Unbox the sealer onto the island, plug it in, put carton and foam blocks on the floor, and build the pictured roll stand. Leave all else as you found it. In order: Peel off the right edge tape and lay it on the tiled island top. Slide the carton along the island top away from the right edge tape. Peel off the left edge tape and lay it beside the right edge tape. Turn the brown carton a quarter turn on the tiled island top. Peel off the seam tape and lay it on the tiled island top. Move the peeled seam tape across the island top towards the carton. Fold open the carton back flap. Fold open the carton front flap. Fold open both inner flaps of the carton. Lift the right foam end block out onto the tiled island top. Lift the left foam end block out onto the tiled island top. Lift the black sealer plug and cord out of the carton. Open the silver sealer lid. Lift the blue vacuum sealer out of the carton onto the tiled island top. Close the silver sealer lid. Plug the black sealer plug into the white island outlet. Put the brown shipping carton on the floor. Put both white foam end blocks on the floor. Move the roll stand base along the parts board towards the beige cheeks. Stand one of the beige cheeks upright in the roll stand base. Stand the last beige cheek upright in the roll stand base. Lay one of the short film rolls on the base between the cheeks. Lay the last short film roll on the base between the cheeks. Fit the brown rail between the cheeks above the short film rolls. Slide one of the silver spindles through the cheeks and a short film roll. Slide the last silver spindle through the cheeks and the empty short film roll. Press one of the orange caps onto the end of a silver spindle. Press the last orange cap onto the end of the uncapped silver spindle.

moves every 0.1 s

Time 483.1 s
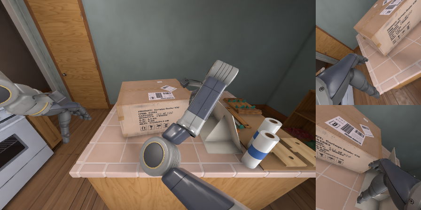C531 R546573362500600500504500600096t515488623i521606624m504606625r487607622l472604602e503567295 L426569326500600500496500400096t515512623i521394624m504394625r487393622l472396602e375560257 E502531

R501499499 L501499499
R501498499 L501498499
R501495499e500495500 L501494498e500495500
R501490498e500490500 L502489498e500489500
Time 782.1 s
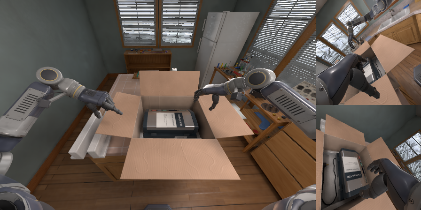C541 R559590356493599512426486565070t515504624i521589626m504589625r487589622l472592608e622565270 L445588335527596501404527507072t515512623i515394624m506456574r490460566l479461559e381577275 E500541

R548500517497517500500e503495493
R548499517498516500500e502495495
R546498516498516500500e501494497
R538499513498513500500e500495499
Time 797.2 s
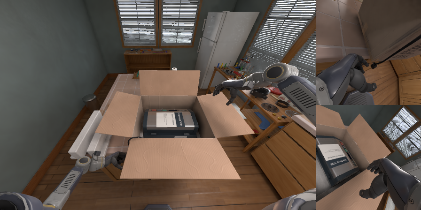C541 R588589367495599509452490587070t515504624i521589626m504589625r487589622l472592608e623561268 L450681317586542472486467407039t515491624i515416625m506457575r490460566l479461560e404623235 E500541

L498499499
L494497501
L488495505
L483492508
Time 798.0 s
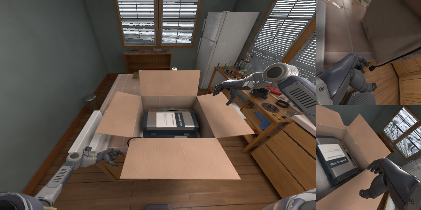C541 R588589367495599509452490587070t515504624i521589626m504589625r487589622l472592608e623561268 L437675320586542472485467407039t515491624i515416625m506457575r490460566l479461560e398619238 E500541

L463486472501503500500
L461486467500503500500
L463487467500503500500e489486485
L469489473500503500500
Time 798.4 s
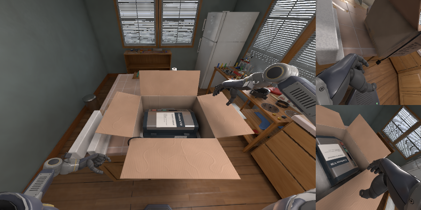C541 R588589367495599509452490587070t515504624i521589626m504589625r487589622l472592608e623561268 L420670307585542469482468407039t515491624i515416625m506457575r490460566l479461560e394614231 E500541

L477492480
L488495489
hold
hold
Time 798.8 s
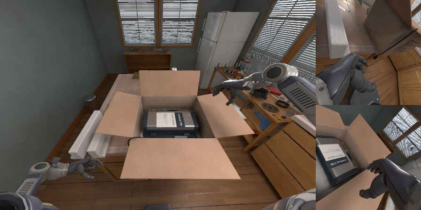C541 R588589367495599509452490587070t515504624i521589626m504589625r487589622l472592608e623561268 L414667302585542467480468407039t515491624i515416625m506457575r490460566l479461560e393612228 E500541

hold
L500500499
hold
hold
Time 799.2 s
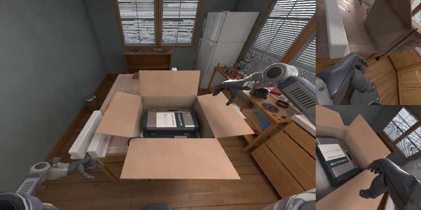C541 R588589367495599509452490587070t515504624i521589626m504589625r487589622l472592608e623561268 L414667302585542467480467408039t515491624i515416625m506457575r490460566l479461560e393612228 E500541

hold
hold
hold
L500497499500501500500
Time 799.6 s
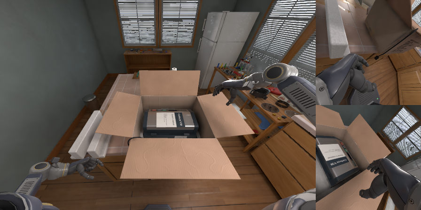C541 R588589367495599509452490587070t515504624i521589626m504589625r487589622l472592608e623561268 L414667302585542467480467408039t515491624i515416625m506457575r490460566l479461560e393612228 E500541

L498488501500502501500
L495476503499503502500
L493463504499505504500e483480502
L491454505499507505500e480475504
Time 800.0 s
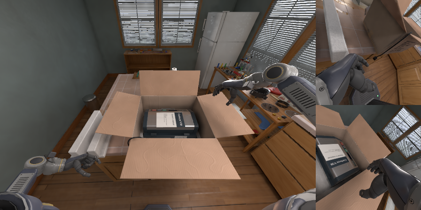C541 R588589367495599509452490587070t515504624i521589626m504589625r487589622l472592608e623561268 L412657303581545462477466409039t515491624i515416625m506457575r490460566l479461560e388606229 E500541

L491450505499507505500e480473508
L491450506499507505500e482472510
L491450506499507505500e483471512
L491449506499507505500e484470514
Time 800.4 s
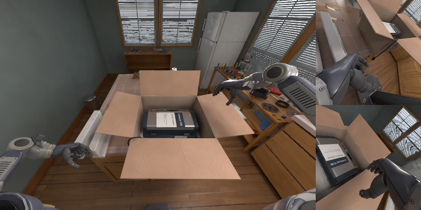C541 R588589367495599509452490587070t515504624i521589626m504589625r487589622l472592608e623561268 L407635306572551453470462413039t515491624i515416625m506457575r490460566l479461560e380594232 E500541

L495449509500506506500e486470514
L500450512502504507500e488470514
L508454517504502508500e491473513
L516457522506499509500e493476514
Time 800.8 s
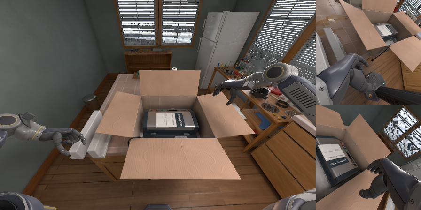C541 R588589367495599509452490587070t515504624i521589626m504589625r487589622l472592608e623561268 L407614312563560450469461413039t515491624i515416625m506457575r490460566l479461560e375580238 E500541

L522462526508497510500e495479513
L526466528510496510500e496479514
L528468529511495510500
L528469529511494511500
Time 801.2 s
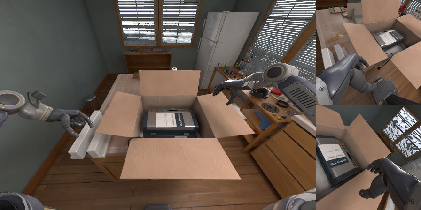C541 R588589367495599509452490587070t515504624i521589626m504589625r487589622l472592608e623561268 L416600323555574461478468408039t515491624i515416625m506457575r490460566l479461560e373570244 E500541

L528470528511494511500
L527471527510495510500e501473522
L522475522508496508500e502474519
L516482515506497506500e503479515
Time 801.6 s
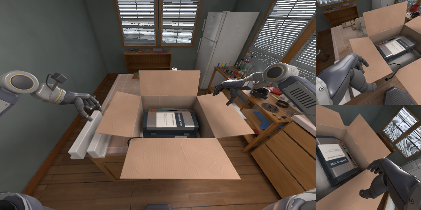C541 R588589367495599509452490587070t515504624i521589626m504589625r487589622l472592608e623561268 L429587338543588479490481402039t515491624i515416625m506457575r490460566l479461560e373558253 E500541

L508490507504498503500
L502497501
hold
L499500498
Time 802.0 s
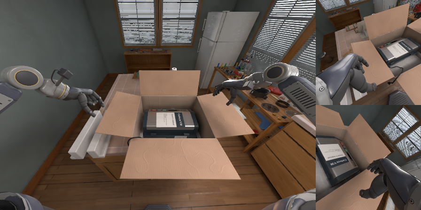C541 R588589367495599509452490587070t515504624i521589626m504589625r487589622l472592608e623561268 L431584340541589483493484402039t515491624i515416625m506457575r490460566l479461560e373556255 E500541

hold
hold
hold
hold
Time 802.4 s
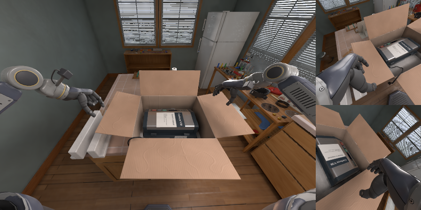C541 R588589367495599509452490587070t515504624i521589626m504589625r487589622l472592608e623561268 L431584340541589483493484402039t515491624i515416625m506457575r490460566l479461560e373556255 E500541

hold
L500500498
hold
hold
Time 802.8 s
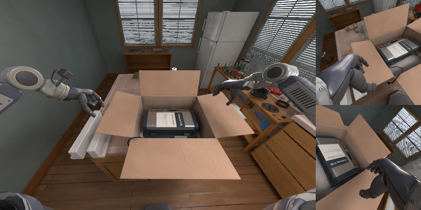C541 R588589367495599509452490587070t515504624i521589626m504589625r487589622l472592608e623561268 L431585340541589483493484402039t515491624i515416625m506457575r490460566l479461560e373556255 E500541

hold
hold
B501500500
B508496500
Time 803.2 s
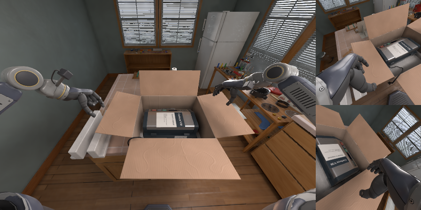C541 R588589367495599509452490587070t515504624i521589626m504589625r487589622l472592608e623561268 L431585340541589483493484402039t515491624i515416625m506457575r490460566l479461560e373556255 E500541

B518488500
B529481500
B538476500
B544472500
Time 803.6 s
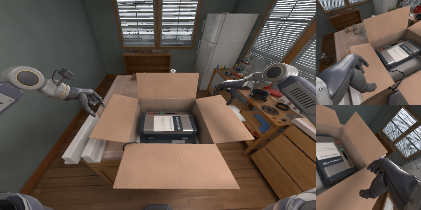C541 R589588368496599509452490587070t515504624i521589626m504589625r487589622l472592608e624561270 L432584341542589483493485401039t515491624i515416625m506457575r490460566l479461560e375556258 E500541

B546470500
B546470500
B543472500
B538476500
